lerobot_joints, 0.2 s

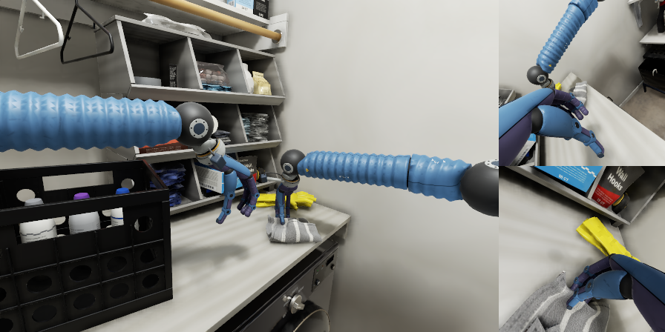R joints 102 13 -103 68 -94 70 -126, 881 53 18, -24 -1 -97, 97 5 -24, 4, tips 13 26 144, 24 44 142, 6 46 143, -11 44 138. L joints 134 59 -117 122 108 -52 9, 581 211 173, 0 0 -100, -64 77 0, 58, tips 15 -5 144, 23 -78 142, 6 -78 142, -10 -79 138. Torso joints 459. Camera 26 175 432, 97 1 -24, 2 -100 5
{"right_j1.pos": 101.7, "right_j2.pos": 13.1, "right_j3.pos": -103.1, "right_j4.pos": 68.4, "right_j5.pos": -94.4, "right_j6.pos": 70.2, "right_j7.pos": -125.6, "right_grip.pos": 3, "right_thumb_x.pos": 13.3, "right_thumb_y.pos": 26.3, "right_thumb_z.pos": 144.1, "right_index_x.pos": 23.8, "right_index_y.pos": 44.2, "right_index_z.pos": 141.9, "right_middle_x.pos": 5.5, "right_middle_y.pos": 46.3, "right_middle_z.pos": 143.0, "right_ring_x.pos": -10.6, "right_ring_y.pos": 43.7, "right_ring_z.pos": 138.3, "left_j1.pos": 133.8, "left_j2.pos": 59.3, "left_j3.pos": -117.3, "left_j4.pos": 122.1, "left_j5.pos": 108.0, "left_j6.pos": -52.1, "left_j7.pos": 9.0, "left_grip.pos": 50, "left_thumb_x.pos": 15.0, "left_thumb_y.pos": -4.5, "left_thumb_z.pos": 143.6, "left_index_x.pos": 22.9, "left_index_y.pos": -77.8, "left_index_z.pos": 142.5, "left_middle_x.pos": 6.0, "left_middle_y.pos": -77.8, "left_middle_z.pos": 142.0, "left_ring_x.pos": -10.5, "left_ring_y.pos": -78.6, "left_ring_z.pos": 137.6, "t1.pos": 459.2}

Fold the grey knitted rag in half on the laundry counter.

{"right_j1.pos": 102.8, "right_j2.pos": 13.7, "right_j3.pos": -103.1, "right_j4.pos": 69.3, "right_j5.pos": -94.2, "right_j6.pos": 71.7, "right_j7.pos": -123.2, "right_grip.pos": 0, "right_thumb_x.pos": 17.6, "right_thumb_y.pos": 68.5, "right_thumb_z.pos": 137.3, "right_index_x.pos": 17.4, "right_index_y.pos": 25.5, "right_index_z.pos": 131.4, "right_middle_x.pos": 5.1, "right_middle_y.pos": 33.0, "right_middle_z.pos": 135.2, "right_ring_x.pos": -10.4, "right_ring_y.pos": 42.9, "right_ring_z.pos": 137.6, "left_j1.pos": 133.9, "left_j2.pos": 59.3, "left_j3.pos": -117.3, "left_j4.pos": 122.1, "left_j5.pos": 108.0, "left_j6.pos": -52.1, "left_j7.pos": 9.0, "left_grip.pos": 50, "left_thumb_x.pos": 15.1, "left_thumb_y.pos": -5.0, "left_thumb_z.pos": 143.4, "left_index_x.pos": 22.9, "left_index_y.pos": -77.5, "left_index_z.pos": 142.6, "left_middle_x.pos": 6.0, "left_middle_y.pos": -77.9, "left_middle_z.pos": 142.0, "left_ring_x.pos": -10.4, "left_ring_y.pos": -79.0, "left_ring_z.pos": 137.9, "t1.pos": 459.1}
